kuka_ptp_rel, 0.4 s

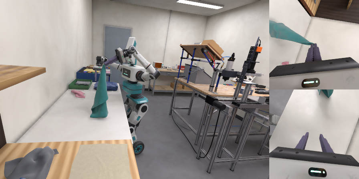R joints 114 35 -94 98 -68 75 -21, 479 -54 1061, 14 35 -93, 99 -12 10, 50. L joints 136 70 -91 96 90 -74 -45, 556 380 1312, 86 -11 -50, 51 33 79, 3. Torso joints 332. Base. Camera 964 1470 1455, -53 -80 -29, -85 52 9

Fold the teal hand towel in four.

R: PTP_REL {A1 -6.86, A2 -3.12, A3 -0.55, A4 2.05, A5 -5.41, A6 -17.39, A7 6.94}
L: PTP_REL {A1 1.77, A2 0.01, A3 -2.22, A4 0.07, A5 0.53, A6 0.63, A7 0.03}
L: GRIP(0.1)
